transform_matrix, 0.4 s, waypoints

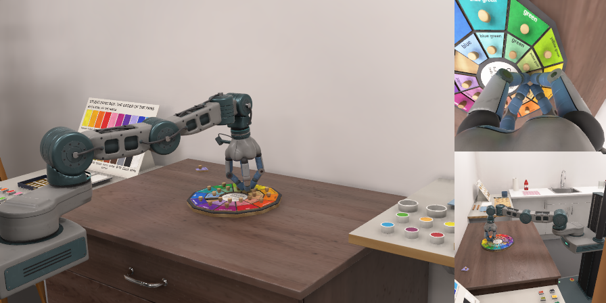R 770 -139 891, 11 -1 -99, 63 -77 8, 8, tips 0 -13 157, 13 0 156, 0 13 157, -14 0 156. Base. Camera -853 -1314 1508, 77 59 -25, 60 -80 -5
matrix: 0.769 0.630 0.107 0.770 0.635 -0.773 -0.015 -0.139 0.073 0.079 -0.994 0.891; gripper: 0.008; thumb: 0.000 -0.013 0.157; index: 0.013 0.000 0.156; middle: 0.000 0.013 0.157; ring: -0.014 0.000 0.156
base: 0.000 0.000 0.000

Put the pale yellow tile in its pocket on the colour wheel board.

matrix: 0.770 0.629 0.108 0.771 0.634 -0.773 -0.023 -0.139 0.070 0.086 -0.994 0.886; gripper: 0.010; thumb: 0.000 -0.016 0.157; index: 0.015 0.000 0.156; middle: 0.000 0.015 0.157; ring: -0.016 0.000 0.156
